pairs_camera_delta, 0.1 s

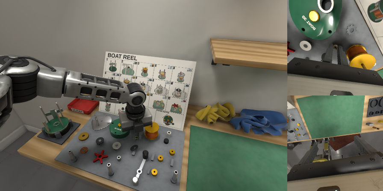R 396 3 198, 0 81 58, 97 13 -18, 110. L -29 167 565, 0 81 58, 95 -18 26, 15. Base. Head 13 36. Camera 480, 0 -81 -58

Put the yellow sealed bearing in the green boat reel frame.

R: position x=+0 y=+0 z=+0 | L: position x=+0 y=-13 z=-8 grip=-15 | base forward=+0 left=+0 turn_left=+0.0
